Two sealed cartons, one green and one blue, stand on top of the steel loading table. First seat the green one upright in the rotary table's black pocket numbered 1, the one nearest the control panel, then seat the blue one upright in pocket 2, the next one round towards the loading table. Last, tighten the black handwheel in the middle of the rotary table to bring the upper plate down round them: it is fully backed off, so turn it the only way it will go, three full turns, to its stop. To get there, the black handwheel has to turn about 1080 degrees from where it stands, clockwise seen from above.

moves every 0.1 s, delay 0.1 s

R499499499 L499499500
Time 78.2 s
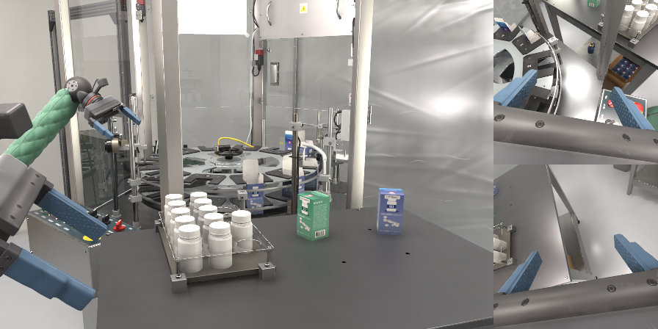C513 R463549358571566525520515403110e349596286 L404551610577556469448528419110e280608589

R499497500 L499497500
R499494500e501495500 L499493499e501495501
R499489499e500490501 L499489499e500490500
R499484499e500485501 L498484499e500484500
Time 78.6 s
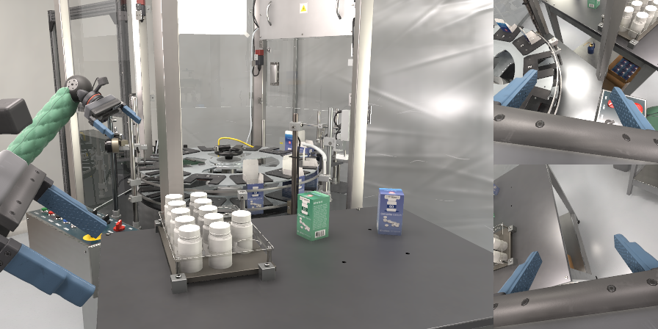C513 R463546358571566525520515403110e350593286 L404549610577556469448528419110e280606589

R498481500e501482500 L498481500e501481500
R499476500e503478499 L499476500e502478503
R499473499e505476498 L499473500e503476505
R499475499e503477499 L499474499e502477504
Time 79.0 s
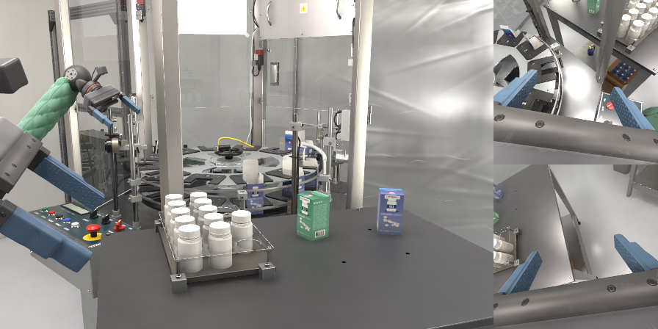C513 R463537358571566525520515403110e351584286 L404539610577556469448528419110e280597590

R499477499e502479500 L499476499e501478502
R499478500e502479500 L499478499e501479501
R499479500e500480500 L499479500e501480500
R498479499e500480501 L499479500e501479500
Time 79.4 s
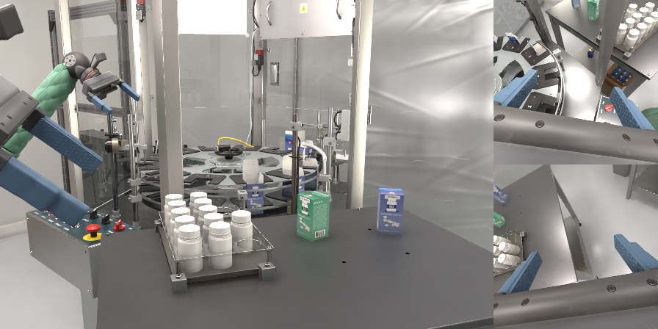C513 R463527358571566525520515403110e351575286 L404530610577556469448528419110e281588590

R498478499e500480500 L499478500e500479501
R499478500e502479500 L499478499e501479502
R499479500e501480500 L499479499e501480501
R499479499e501480500 L499478500e501479501
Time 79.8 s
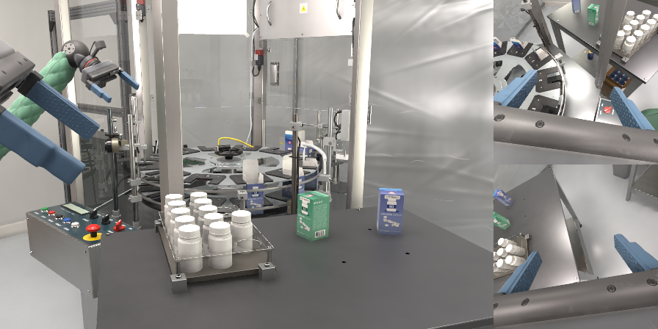C513 R463518358571566525520515403110e351566286 L404521610577556469448528419110e280578590

R499479499e500480500 L498478500e500479500
R499479499e500479500 L498479499e500479500
R498479499e501480500 L499479499e501480501
R498478499e502480500 L499478499e501479502
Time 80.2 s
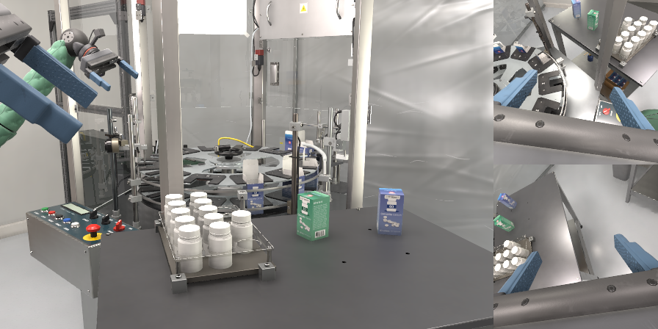C513 R463509358571566525520515403110e351557286 L404512610577556469448528419110e280569590

R499478500e502480500 L499478500e501479501
R499479500e501480500 L499479500e501479501
R499479499e501480500 L499479500e501480501
R499479499e500480500 L498479499e501480500
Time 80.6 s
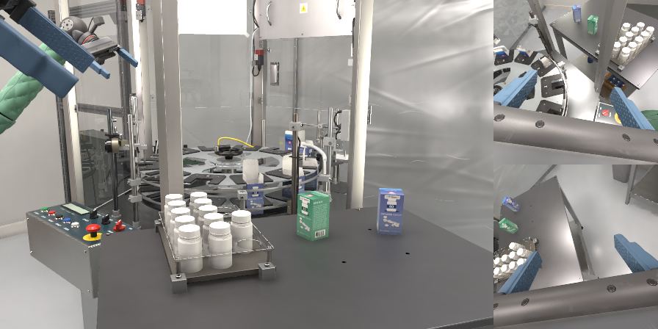C513 R463500358571566525520515403110e351548286 L404503610577556469448528419110e280560590

R499479500e501479500 L498478499e501479501
R498479500e501480501 L499479499e501479501
R498482499e498482502 L499482500e500481499
R499487499e496485502 L499486500e499484497
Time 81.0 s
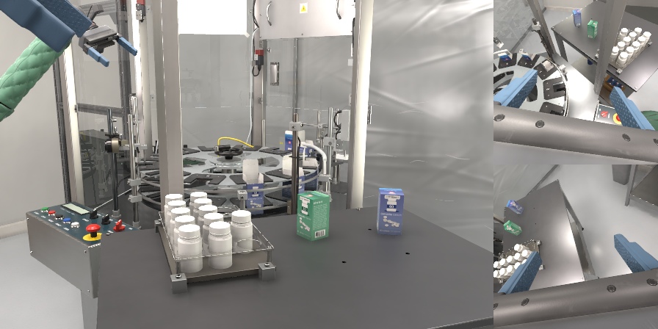C513 R463492358571566525520515403110e350539286 L404494610577556469448528419110e280552590

R499492499e498491502 L498492499e500490498
L498496499
hold
R499498500
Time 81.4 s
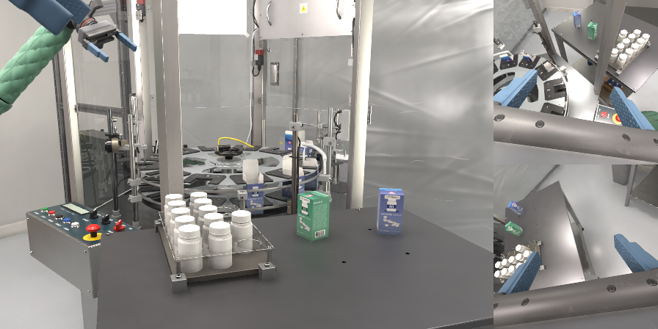C513 R463490358571566525520515403110e349537286 L404492610577556469448528419110e280549589

hold
hold
L499508489499501500470
L500518477498502501500
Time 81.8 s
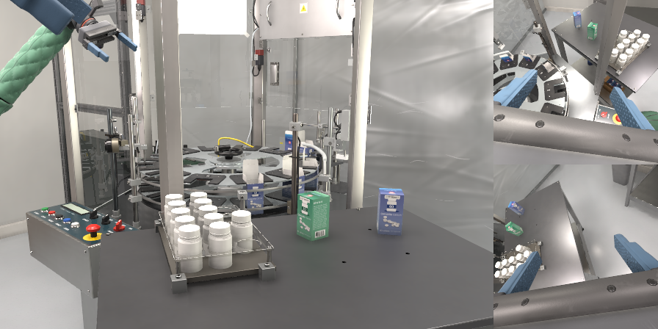C513 R463490358571566525520515403110e349537286 L404494608577556469447527419110e279550587

L501526467498504501500
L503531460498505501500
L504533458497504501500
L505532458497504501500
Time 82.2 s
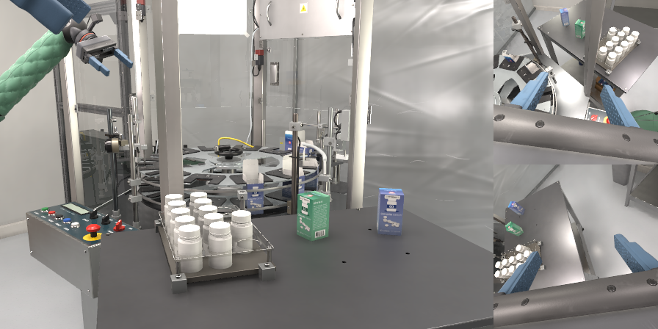C513 R463490358571566525520515403110e349537286 L406508592574556462442523422080e275556576

L506531459497504500500
L507532459497504500500e497515470
L508532458497503501500e499515470
L510530458497503501500
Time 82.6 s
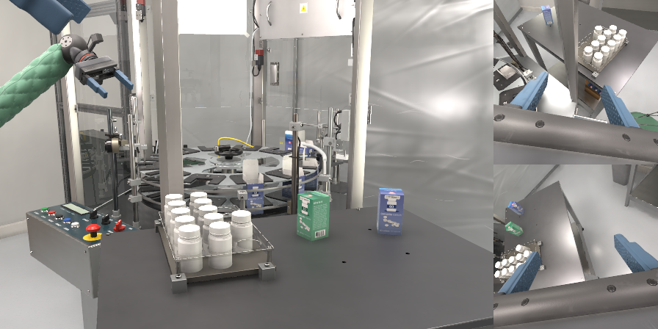C513 R463490357571566525520515403110e349537286 L410523573571555456438519424080e273563562

L512529458497502500500
L514528459497501500500
L517526458497500501500
L519523459497499501500e513515472
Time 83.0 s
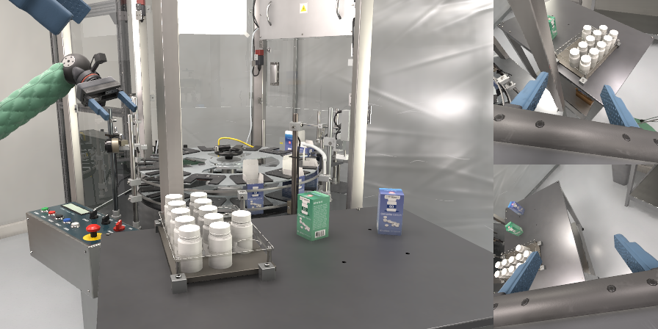C513 R463490357571566525520515403110e349537286 L417535554570553452436516425080e274568550

L523521458497498501500
L526518459497497501500
L530511462498495501500
L535505465498492502500
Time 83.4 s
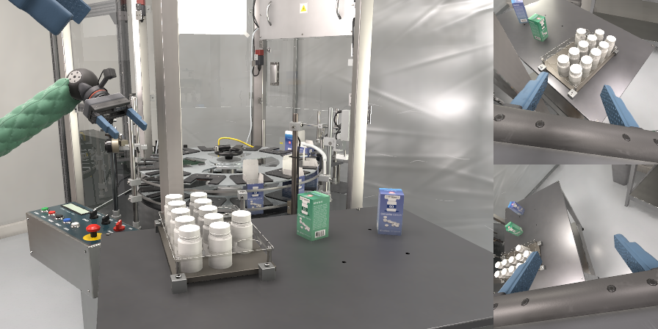C513 R463490357571566525520515403110e350537286 L430543536571552453440512421080e283575537

L539496469498489503500
L541487475498487503500
L542479482498486503500
L543474486499484503500
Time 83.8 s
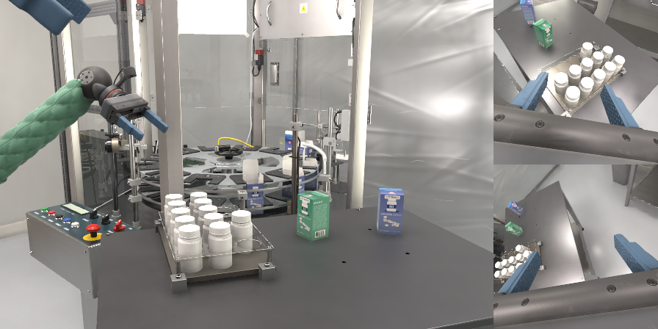C513 R463490357571566525520515403110e350537286 L449539524577554466456506411080e307583524

L541471492499484504500
L541467495498483504500
L540465498498483504500
L539464501499484504500e583490449
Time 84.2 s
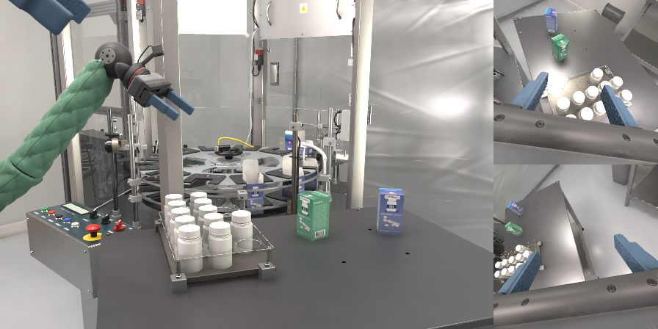C513 R463490357571566525520515403110e350537286 L467526521580559484479502402080e339585511

L539463503499485504500e585482442
L538463502499486504500
R498498501 L537464506500487504500
L537463509500488504500e569471480
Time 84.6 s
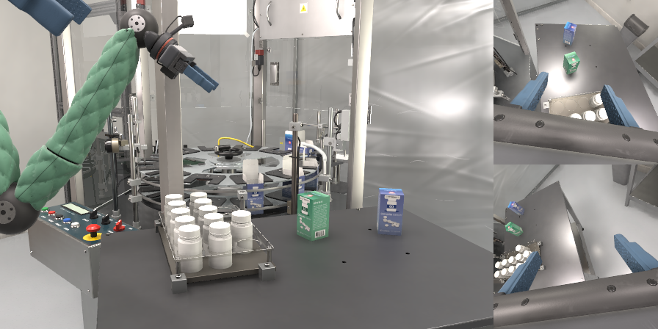C513 R463490357571566525520515403110e349537286 L485510522577563500500500400080e374576496

R498497503 L537465510500489504500e566467475
L538466510500491504500e562465478
L540468511500493504500
L542472512500496505500e553462490
